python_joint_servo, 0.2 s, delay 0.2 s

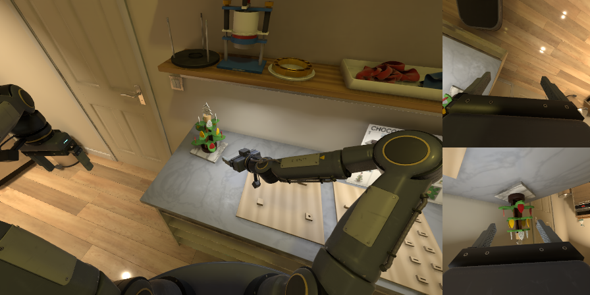R joints 23 41 37 119 -164 26 119, 563 -71 1049, 76 42 -49, -48 88 0, 90. L joints 4 11 -26 78 -13 82 -28, 400 463 1188, 0 0 -100, 0 100 0, 110. Torso joints 594. Base. Camera 54 -1 1610, 70 -2 -71, -3 -100 0
right.servo_j([0.406, 0.711, 0.653, 2.070, -2.869, 0.454, 2.085])
right.gripper.move(0.090)
left.servo_j([0.062, 0.192, -0.449, 1.369, -0.226, 1.432, -0.485])
left.gripper.move(0.110)
torso.move(0.594)
base.move(0.000, 0.000, 0.000)

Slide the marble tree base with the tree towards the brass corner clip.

finish()
